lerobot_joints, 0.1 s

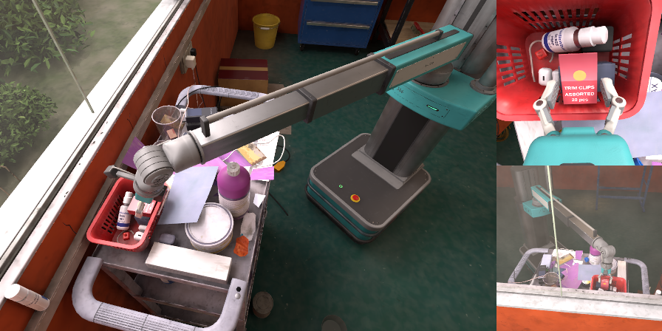R joints 7 266 287 -15 -73 -137, 1126 -175 852, 25 -27 -93, -74 -67 0, 54. Torso joints 533. Camera 1161 299 1505, -41 -48 -77, -78 62 2
{"j1.pos": 6.8, "j2.pos": 266.0, "j3.pos": 287.2, "j4.pos": -14.6, "j5.pos": -73.5, "j6.pos": -136.7, "grip.pos": 77, "t1.pos": 533.1}

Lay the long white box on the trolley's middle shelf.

{"j1.pos": 6.8, "j2.pos": 266.2, "j3.pos": 287.3, "j4.pos": -14.6, "j5.pos": -73.4, "j6.pos": -136.7, "grip.pos": 77, "t1.pos": 558.1}
